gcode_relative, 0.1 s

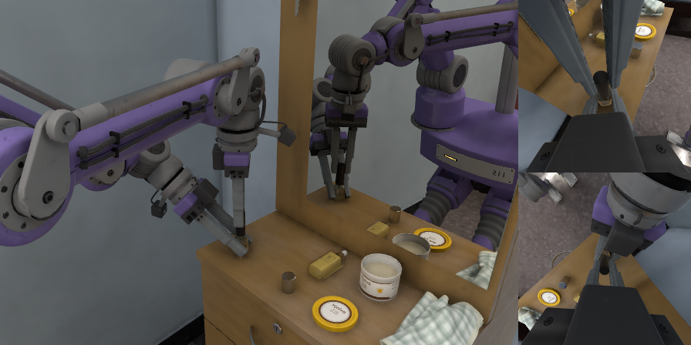R 571 44 76, 1 0 -100, 70 71 0, 17. L 575 40 15, 39 -63 -67, -85 -52 -1, 23. Camera 89 -519 546, 61 65 -46, 73 -68 1

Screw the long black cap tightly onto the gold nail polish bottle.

T1 G91 G1 X0.2 Y0.3 Z-0.1 A0.1 B-0.3 C-11.7 S0.0
T2 G91 G1 X0.0 Y0.0 Z0.0 A0.0 B0.0 C0.0 S0.0
